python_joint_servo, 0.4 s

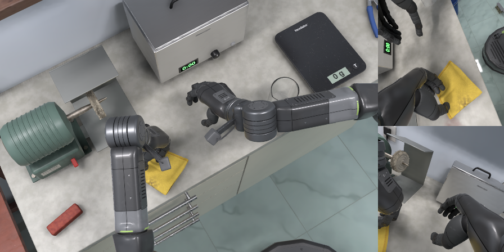R joints 98 13 -88 85 -133 66 -95, 614 71 84, 20 28 -94, 98 0 21, 46, tips 15 16 124, 21 77 126, 4 78 125, -12 78 122, -27 80 110. L joints 82 29 -54 64 76 -101 -42, 578 234 24, -16 38 -91, -28 87 41, 28, tips 15 -25 124, 21 -68 125, 4 -68 124, -13 -69 122, -28 -71 109. Torso joints 237. Camera 244 265 1103, 32 -14 -94, -50 -87 -4
right.servo_j([1.703, 0.232, -1.534, 1.491, -2.326, 1.148, -1.656])
right.gripper.move(0.046)
right.move_thumb(0.015, 0.016, 0.124)
right.move_index(0.021, 0.077, 0.126)
right.move_middle(0.004, 0.078, 0.125)
right.move_ring(-0.012, 0.078, 0.122)
right.move_little(-0.027, 0.080, 0.110)
left.servo_j([1.423, 0.508, -0.951, 1.112, 1.322, -1.759, -0.729])
left.gripper.move(0.028)
left.move_thumb(0.015, -0.025, 0.124)
left.move_index(0.021, -0.068, 0.125)
left.move_middle(0.004, -0.068, 0.124)
left.move_ring(-0.013, -0.069, 0.122)
left.move_little(-0.028, -0.071, 0.109)
torso.move(0.237)

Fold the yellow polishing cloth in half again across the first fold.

right.servo_j([1.703, 0.231, -1.534, 1.489, -2.326, 1.147, -1.657])
right.move_thumb(0.015, 0.017, 0.124)
left.servo_j([1.383, 0.547, -0.902, 1.146, 1.361, -1.713, -0.744])
left.gripper.move(0.031)
left.move_index(0.021, -0.072, 0.126)
left.move_middle(0.004, -0.072, 0.127)
left.move_little(-0.027, -0.071, 0.109)
